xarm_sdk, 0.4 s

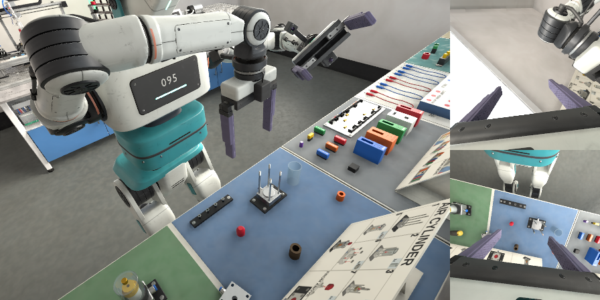R 368 61 295, 0 0 -100, 0 100 0, 128. L 486 175 504, 59 -74 33, -43 -63 -65, 128. Base. Camera 696 -318 684, -57 51 -65, 71 70 -7
right.set_servo_cartesian([368.2, 60.8, 295.3, -180.0, 0.0, 179.9])
right.set_gripper_position(850)
left.set_servo_cartesian([486.3, 175.1, 504.2, -63.1, -43.6, -160.6])
left.set_gripper_position(850)
base.move(0.0, 0.0, 0.0)

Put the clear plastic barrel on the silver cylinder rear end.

right.set_servo_cartesian([368.2, 60.7, 295.5, -180.0, 0.0, 179.9])
left.set_servo_cartesian([406.8, 134.7, 497.8, -76.3, 10.6, -160.1])
